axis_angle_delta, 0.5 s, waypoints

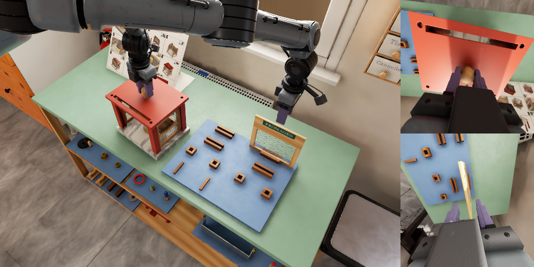R 505 -590 263, 0 0 -100, 100 -2 0, 41. L 367 -117 233, 0 0 -100, 11 99 0, 31. Base. Camera -177 -714 978, 52 34 -79, 55 -84 0

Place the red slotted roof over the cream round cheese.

right position: 0.0 0.0 0.0
left position: 0.0 0.1 -0.6; gripper: 0.0
base: 0.0 0.0 0.0
